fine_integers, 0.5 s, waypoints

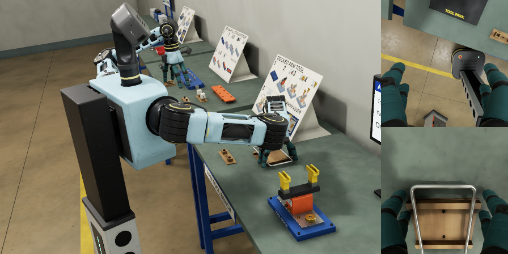R 535 -111 22, 0 1 -100, -95 30 0, 112, tips 19 -65 131, 19 64 131, -19 64 131, -19 -64 131. L 380 328 280, 0 0 -100, 0 -100 0, 112, tips 19 66 131, 19 -66 131, -19 -66 131, -19 66 131. Base. Camera -408 -1186 807, 44 80 -40, 85 -52 -12
53516,-11051,2166,-18571,25248,101,11170,1895,-6451,13118,1857,6436,13087,-1857,6433,13133,-1857,-6399,13123,38041,32815,28013,-31412,1,23,11170,1857,6610,13104,1857,-6610,13103,-1857,-6611,13103,-1857,6612,13102,0,0,0

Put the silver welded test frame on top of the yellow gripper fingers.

53510,-11007,2143,-18572,25250,106,9641,1893,-5625,13133,1857,5473,13107,-1857,5715,13149,-1857,-5609,13141,38031,32804,28017,-31410,1,39,11170,1857,6611,13104,1857,-6610,13103,-1857,-6610,13103,-1857,6615,13101,1,5,2
